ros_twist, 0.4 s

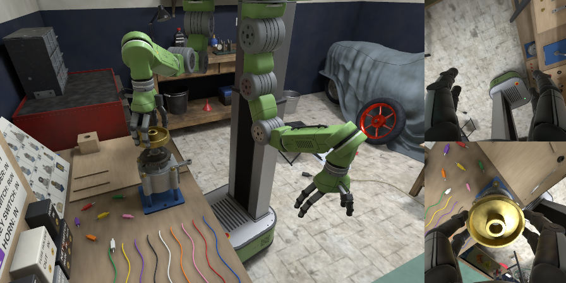R 487 165 264, 0 0 -100, -77 -64 0, 91, tips 19 -52 147, 18 55 147, -18 56 147, -18 -54 147. L 115 573 70, 0 0 -100, 85 -53 0, 126, tips 18 74 147, 18 -74 147, -18 -74 147, -18 74 147. Base. Camera 693 832 645, -47 -71 -52, -83 55 -1

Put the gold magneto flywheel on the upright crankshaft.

right_twist: {linear: {x: 0.000, y: 0.000, z: -0.085}, angular: {x: 0.00, y: 0.00, z: 0.00}}
right_gripper: {position: 0.076}
right_thumb: {thumb_x: 0.000, thumb_y: 0.000, thumb_z: 0.000}
right_index: {index_x: 0.000, index_y: 0.000, index_z: 0.000}
right_middle: {middle_x: 0.000, middle_y: 0.000, middle_z: 0.000}
right_ring: {ring_x: 0.000, ring_y: 0.000, ring_z: 0.000}
left_twist: {linear: {x: 0.000, y: 0.000, z: 0.000}, angular: {x: 0.00, y: 0.00, z: 0.00}}
left_gripper: {position: 0.126}
left_thumb: {thumb_x: 0.000, thumb_y: 0.000, thumb_z: 0.000}
left_index: {index_x: 0.000, index_y: 0.000, index_z: 0.000}
left_middle: {middle_x: 0.000, middle_y: 0.000, middle_z: 0.000}
left_ring: {ring_x: 0.000, ring_y: 0.000, ring_z: 0.000}
cmd_vel: {linear: {x: 0.000, y: 0.000}, angular: {z: 0.000}}
